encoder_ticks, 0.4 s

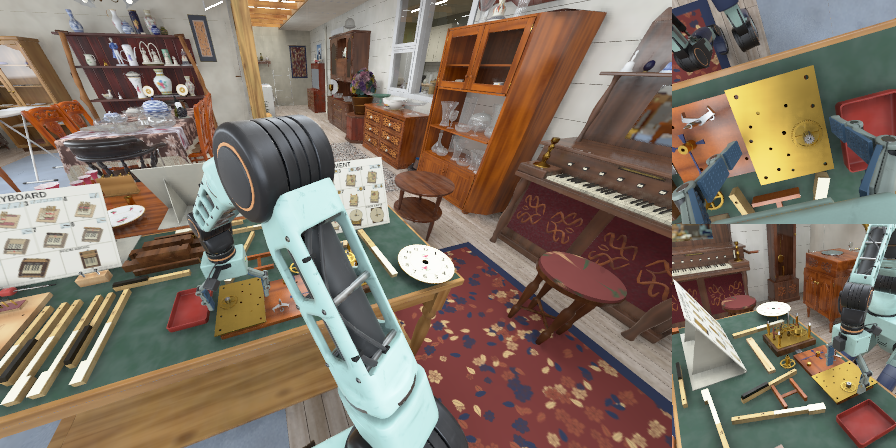R joints -21 30 5 100 -3 50 31, 483 213 40, 0 0 -100, 5 100 0, 138. Torso joints 230. Base. Camera 2 103 603, 76 -30 -58, -37 -93 0
1808,2393,2108,3184,2012,2618,2399,138,230,0,0,2048

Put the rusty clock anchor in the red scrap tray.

1811,2354,2110,3159,2017,2682,2394,138,230,0,0,2048
